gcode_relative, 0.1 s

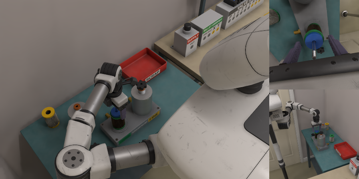R 600 16 155, 0 0 -100, -100 8 0, 74. Base. Camera 63 400 1091, 46 -42 -78, -71 -70 -4

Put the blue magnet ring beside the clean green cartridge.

G91 G1 X0.1 Y-0.1 Z-0.5
